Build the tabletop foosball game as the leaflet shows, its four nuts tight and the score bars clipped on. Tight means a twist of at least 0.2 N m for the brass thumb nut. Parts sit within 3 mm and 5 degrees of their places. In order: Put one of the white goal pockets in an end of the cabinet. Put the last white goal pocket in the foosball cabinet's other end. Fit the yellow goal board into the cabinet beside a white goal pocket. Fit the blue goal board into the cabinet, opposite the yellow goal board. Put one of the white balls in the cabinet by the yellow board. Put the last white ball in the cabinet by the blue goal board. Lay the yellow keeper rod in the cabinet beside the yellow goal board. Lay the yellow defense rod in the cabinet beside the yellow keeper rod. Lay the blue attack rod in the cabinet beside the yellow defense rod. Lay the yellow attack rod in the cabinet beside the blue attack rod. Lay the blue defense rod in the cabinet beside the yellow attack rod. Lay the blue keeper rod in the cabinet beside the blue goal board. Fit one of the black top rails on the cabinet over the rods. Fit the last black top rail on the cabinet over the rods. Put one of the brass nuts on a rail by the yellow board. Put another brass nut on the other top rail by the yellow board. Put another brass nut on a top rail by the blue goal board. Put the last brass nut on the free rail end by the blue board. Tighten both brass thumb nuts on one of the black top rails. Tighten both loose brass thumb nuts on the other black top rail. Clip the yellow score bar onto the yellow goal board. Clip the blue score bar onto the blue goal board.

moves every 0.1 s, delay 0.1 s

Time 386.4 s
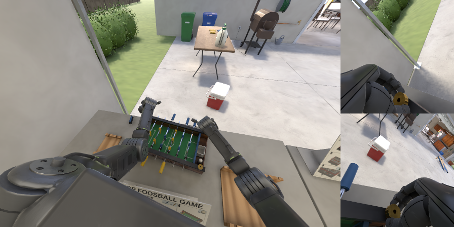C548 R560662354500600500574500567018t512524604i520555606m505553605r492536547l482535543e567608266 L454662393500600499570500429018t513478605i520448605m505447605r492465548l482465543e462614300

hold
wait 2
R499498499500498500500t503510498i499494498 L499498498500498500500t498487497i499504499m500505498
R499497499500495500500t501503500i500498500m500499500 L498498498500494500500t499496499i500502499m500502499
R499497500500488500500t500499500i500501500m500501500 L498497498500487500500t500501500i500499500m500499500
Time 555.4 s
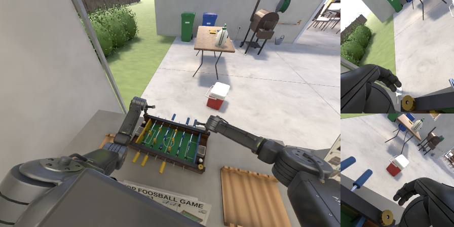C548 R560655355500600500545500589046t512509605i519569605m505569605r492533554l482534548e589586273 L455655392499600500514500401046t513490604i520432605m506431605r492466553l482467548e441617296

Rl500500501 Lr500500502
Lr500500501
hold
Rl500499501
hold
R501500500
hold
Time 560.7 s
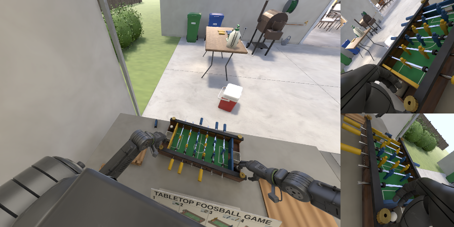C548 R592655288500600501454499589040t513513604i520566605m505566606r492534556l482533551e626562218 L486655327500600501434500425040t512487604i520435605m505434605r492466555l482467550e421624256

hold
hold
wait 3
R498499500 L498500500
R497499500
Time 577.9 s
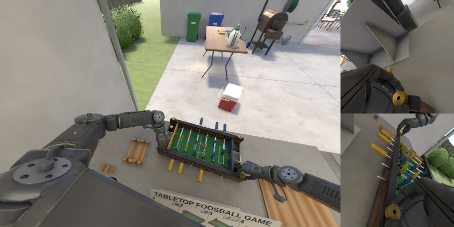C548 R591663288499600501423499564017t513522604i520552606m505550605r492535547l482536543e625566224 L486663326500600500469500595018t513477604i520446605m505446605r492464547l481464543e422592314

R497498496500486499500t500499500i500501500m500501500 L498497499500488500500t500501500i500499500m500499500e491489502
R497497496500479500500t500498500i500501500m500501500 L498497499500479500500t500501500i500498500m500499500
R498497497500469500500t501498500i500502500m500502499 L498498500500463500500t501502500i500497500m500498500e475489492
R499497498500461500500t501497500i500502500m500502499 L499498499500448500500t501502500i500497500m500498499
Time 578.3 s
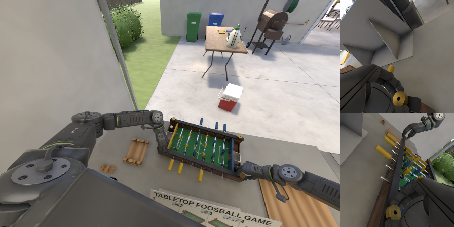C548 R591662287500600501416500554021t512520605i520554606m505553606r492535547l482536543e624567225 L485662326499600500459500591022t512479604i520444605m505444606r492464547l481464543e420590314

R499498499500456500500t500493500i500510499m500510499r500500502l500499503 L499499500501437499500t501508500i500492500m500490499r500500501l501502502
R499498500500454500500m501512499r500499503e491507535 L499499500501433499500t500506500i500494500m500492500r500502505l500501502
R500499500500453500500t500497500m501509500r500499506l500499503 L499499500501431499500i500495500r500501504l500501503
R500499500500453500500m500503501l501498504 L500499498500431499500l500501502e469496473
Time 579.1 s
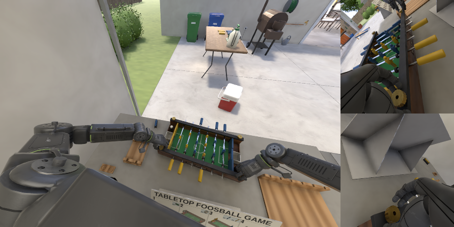C548 R591662287499600501408500460039t513514605i520565605m505565605r492534553l481533548e619571243 L485663325497600498403497477038t513486604i520435605m505435606r492466552l482467548e399589298

R500501500500452499500 L501497503503429498500l500500501e516554454
R500501500500454499500r500500501 L500498503503432499500r500500502l500500501
R501501500499463499500e486497525 L498499502502444499500
R500500500499472499500 L498499500502460500500r500501501l500500501
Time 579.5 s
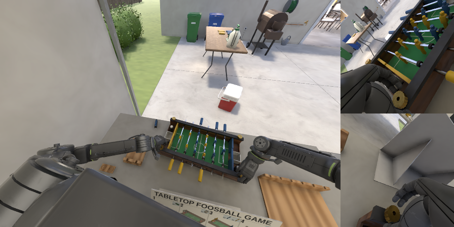C548 R591662287499600501441500419038t513514605i520565605m505565605r492534555l482532550e615571253 L486662326500600498446499416038t513486604i520435605m505435606r492466554l482468549e402604285

R500500500500480499500e490492518 L499499499501472501500
R500500499500483499500 L500500499501478501500
R500500499500484500500 L506498501501480499500e528526477
R500500499500485500500 L504499501501482500500e548542440
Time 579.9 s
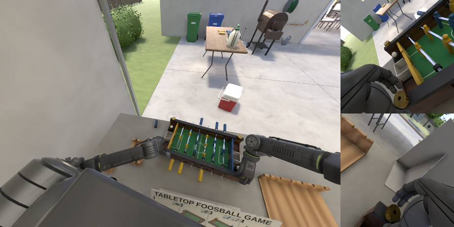C548 R591662287499600500466500406038t513514605i520565605m505565605r492534555l482532550e612569258 L486662326500600499483499402038t513486604i520435605m505435606r492467556l482468550e410613278

R500500499500489500500 L499501499500486501500e547539435
hold
hold
hold
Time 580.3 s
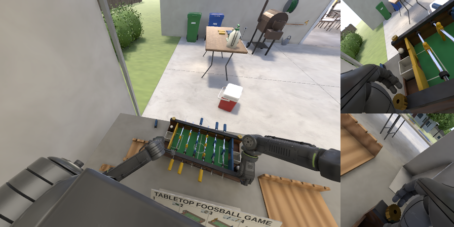C548 R591662287499600500479500402038t513514605i520565605m505565605r492534555l482532550e610569260 L487662327501600499499499400038t513486604i520435605m505435606r492467556l482468550e422624262

L498500500
hold
R500499499500501500500t500505500i500495500m500495500 L499499499501501500500t500495500i500505500m501506500
R500499499500502500500 L499499499501502500500
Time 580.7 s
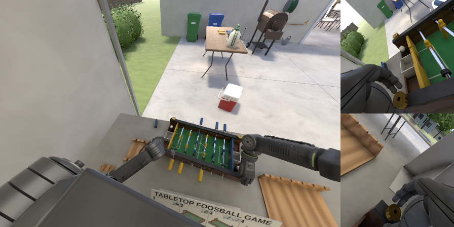C548 R591663287499600500480500402038t513514605i520565605m505565605r492534555l482532550e610569260 L486662326500600499500499400038t513486604i520435605m505435606r492467556l482468550e423625260

R500499499500504500500t500505500i500495500 L499499499500503500500t500495500i500505500m500506500
R499499499500504500500t500505500i500495500m500495500 L499499499500504500500t500496500i500505500m500506500
R499499500500504500500t500504500i500495500 L499499499500504500500t500496500i500505500m500506500
R499499500500504500500t500504500i500495500m500495500 L500500499500505500500t500496500i500505500m500506500
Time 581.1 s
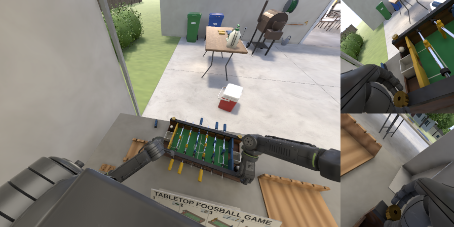C548 R591662287499600500477499403027t513519605i520559605m505559605r492534555l482532550e611569260 L486662326500600500498500400026t513481605i520441605m505442606r492467556l482468550e422624261

R499499499500505500500t499500500i500495500m500495500 L500500499500505500500t500501500i500505500m500506500
R499499499500507500500t500499500i500495500m500495500 L499500499500507500500t500501500i500505500m500501499
R499499499500515500500t500503499i500498499m500500499 L499500499500518500500t500498500i500501500m500503499
R499499500501527500500t501511498i499497499m500498499r500500499l500501499e507501490 L499500499500537499500t500491498i499502499m500504498r500500499
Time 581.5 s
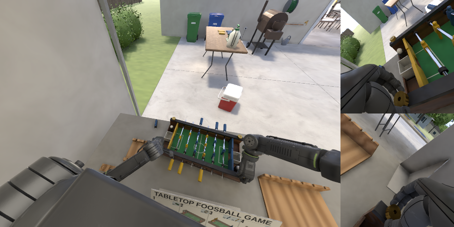C548 R591662287499600500472499404021t513520605i520554606m505554606r492534555l482532550e611569259 L486662327500600500492500400022t513481605i520446606m506447606r492467556l482468550e420623261

R498500500501539500500t501515496i498494497m500495497r500500497l500500498 L499500499500554499500t501486497i499505498m499508497r500500498l500500498
R499499500500545500500t502516496i498492498m500493498l501500498 L499500499500564499500t501483495i499508497m499509496r500500497l501500498
R499499499500548500500i498491498l501500498 L499500499499567499500t501484496
R500499499500549500500i499491498r500500498l501500498e516500470 L499499498499568499500r500500498l501500498
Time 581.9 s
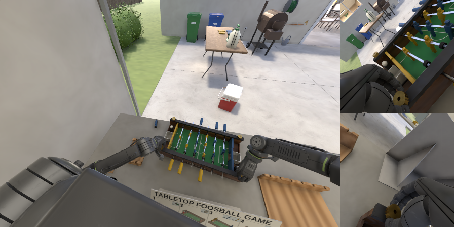C548 R591662288499600500439500420019t513522604i520554605m506553604r492534553l482533548e614570254 L486663326499600500445500417018t513478604i520447605m505448605r492467554l482468549e407613271

R500499499500549500500r500500498l500500498 L498499499499568499500r500500498
R500499498500549500500r500500498l500500498 L497499500499567499500r500500498l500500498
R499499498501549500500 L496499500499567499500
R499499498501549500500r500500498l500500498e513495465 L497498499499568499500t503485496r500500498l500500498
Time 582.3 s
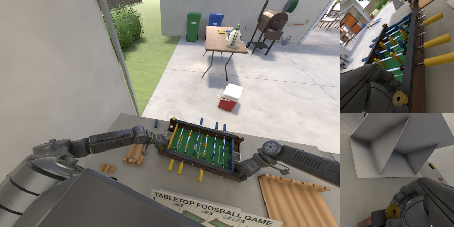C548 R591662288500600500407500464017t511523604i521553606m506552604r492534551l483533546e619569244 L486663326498600500402498478018t512478604i520447605m504448605r492467551l483468546e400597291

R499499498501549501500 L498498499499569498500
R499499497500549501500t505516495r500500498l500501498 L498499498499570498500t501487496i498510497m500510496r500500498l500499498
R498499497500549501500 L498499498499570498500e544499537
R498499497500549500500 L498499498499570499500e547486545
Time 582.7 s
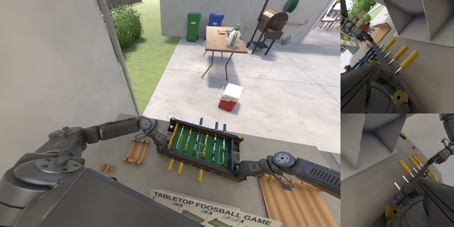C548 R591662288500600500402500518017t510523604i520553605m506552605r492534549l482533544e623568233 L485663326499600501414499551017t513476604i521445605m504447605r492467549l482467544e408596302

R498498497501540500500t507515496i498492497r499501499l500501499 L497498499499558500500m501509497r499499499l500499499e541480541
R497498497501526500500 L497498500500537501500
Lt502485496i499507498
hold
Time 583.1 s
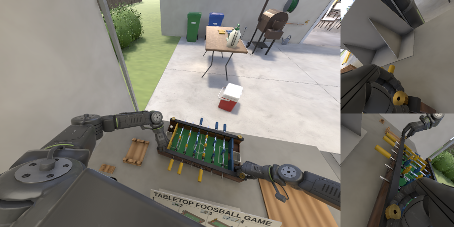C548 R591662288500600500420500561017t511523604i520553605m506552605r491535548l482534543e624565225 L485662326501600500465500594018t512477604i520447605m505448606r492466548l482466543e420592313

Rt507515496m499495498r500501499l500501500 Lr500499499l500499500
hold
R498498499500500500500 L498499499500500500500
hold
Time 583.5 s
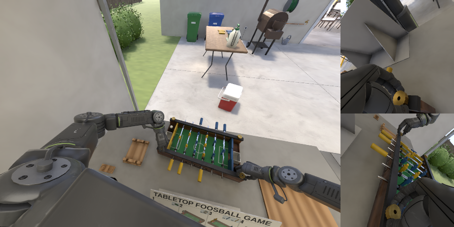C548 R591662287500600501423500564017t511523604i520554605m505552605r491535547l482535543e624565225 L485662326500600500470500595018t512477604i520446605m505447606r491465547l482465543e421591314

hold
Lt503486496i498508498m500510496r500499500
Rt505513497i499492498m500496499 Lt502488496i499507498m500508496
R497499498500497499500t502505499i500497499m500499499 L498499499500497500500t501495499i500503499m500504499
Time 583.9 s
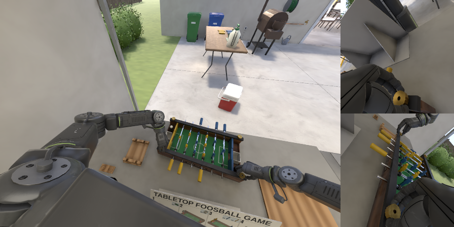C548 R591662288500600501423499564017t512523604i520554605m505552605r491536547l482535543e624565225 L485662326500600500470500595018t512477604i520446605m505447606r492465547l482465543e422591315

R496498498500494500500t500499500i500501500m500501500 L498498499500494500500t499500500i501500500m500499500r500501500e497496501
R496498498500488500500t500499500m500501500e499508500 L498497499500488500500t500501500i500499500e493491502
R497498498500481500500t500499500i500502500m500502500 L498497500501481500500t500501500i500498500m500498500e488488501
R498498498500471499500t501499500i500503500m500503500 L498497499501465500500t501502500i500497500m500498500
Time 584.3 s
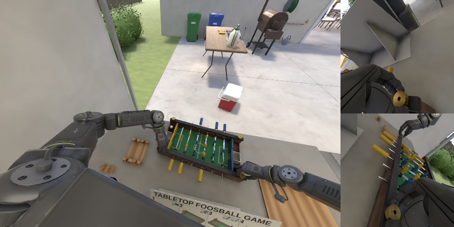C548 R591662288500600501420499560021t511521605i520555606m504553605r491536547l482535543e624566225 L485662326500600500465500594021t511479605i521446605m505445606r492465547l482465543e421590315

R498498499500462499500t501497500i500505500m500505500 L499498499501450500500t501504500i500495500m500496499
R499498499500456500500t501492499i500508500m500510500r500498502l500499501 L499498499500437499500t501507500i499492500m500489499r500500502l500500502
R499498500500454500500r500499505l501498504e491508532 L500498500500432499500i499493500m500491499r500501505l500502504e459488477
R500499500500454500500t500496500m501505500r500499504l501497504 L499499500500430499500t500503500m500495500l500501503
